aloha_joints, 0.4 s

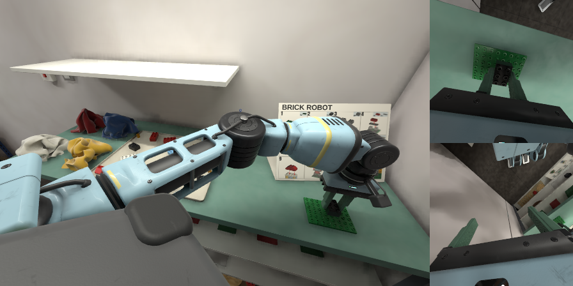R joints 36 126 35 121 -35 102 -134, 271 -311 386, 0 0 -100, 0 100 0, 110. L joints 118 7 -99 51 97 -84 79, 636 75 56, -1 0 -100, -58 81 1, 31. Torso joints 405. Base. Head 50 34. Camera 171 68 489, 53 64 -56, 77 -64 0
[2.051, 0.125, -1.730, 0.895, 1.686, -1.469, 1.387, 0.28, 0.630, 2.193, 0.614, 2.116, -0.615, 1.782, -2.331, 1.00, 0.405, 0.000, 0.000, 0.000, 0.881, 0.597]

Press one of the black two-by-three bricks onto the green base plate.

[2.001, -0.058, -1.716, 0.570, 1.671, -1.470, 1.251, 0.00, 0.629, 2.193, 0.614, 2.117, -0.613, 1.781, -2.330, 1.00, 0.405, 0.000, 0.000, 0.000, 0.881, 0.597]
